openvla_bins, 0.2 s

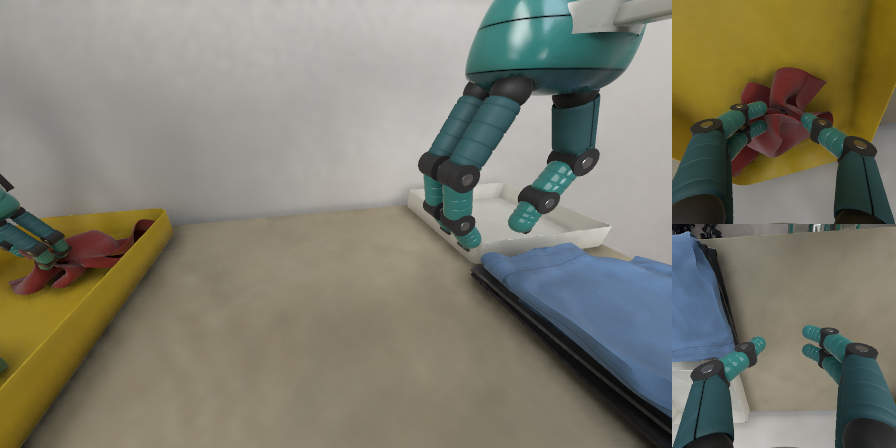R 124 -5 188, 1 88 48, -98 11 -18, 40, tips 0 -29 146, 12 28 147, -12 28 146. L -482 46 383, -11 70 71, -98 -20 4, 37, tips 0 28 146, 12 -27 147, -12 -27 146. Base. Head -11 29. Camera 285, 0 -88 -48

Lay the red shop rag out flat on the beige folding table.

128 128 128 128 128 128 80 128 128 128 128 128 128 128 128 128 128 128 128 128 128 128 58 128 125 128 128 131 128 128 129 128 128 128 128 128 128
